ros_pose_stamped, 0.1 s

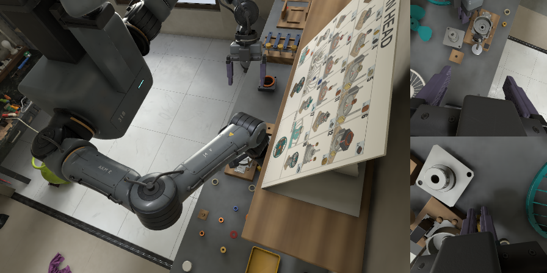R 524 -3 34, 11 14 -98, 79 -61 0, 11. L 412 189 218, 9 -49 -87, -98 -18 0, 94. Base. Camera 631 -364 907, -34 40 -85, 91 36 -20
right_pose: {position: {x: 0.5241, y: -0.0035, z: 0.0340}, orientation: {x: -0.893, y: -0.441, z: -0.078, w: 0.039}}
right_gripper: {position: 0.0109}
left_pose: {position: {x: 0.4121, y: 0.1894, z: 0.2180}, orientation: {x: 0.742, y: -0.619, z: 0.198, w: 0.165}}
left_gripper: {position: 0.0940}
base: {forward: 0.0000, left: 0.0000, turn_left: 0.000}

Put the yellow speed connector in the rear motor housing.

right_pose: {position: {x: 0.5238, y: -0.0106, z: 0.0601}, orientation: {x: -0.899, y: -0.430, z: -0.079, w: 0.034}}
right_gripper: {position: 0.0000}
left_pose: {position: {x: 0.4124, y: 0.1893, z: 0.2182}, orientation: {x: 0.742, y: -0.619, z: 0.198, w: 0.165}}
